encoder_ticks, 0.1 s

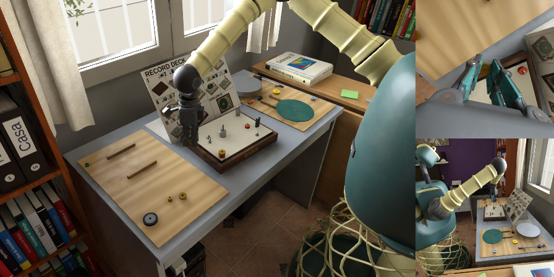R joints 123 18 53 101 -61 -62 51, 713 26 100, 0 0 -100, 26 -97 0, 20. Torso joints 479. Base. Camera 383 780 734, 26 -75 -61, -95 -33 -1
3443,2254,2652,3202,1354,1342,2625,20,479,0,0,2048

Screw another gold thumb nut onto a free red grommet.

3441,2304,2648,3201,1341,1320,2496,0,479,0,0,2048
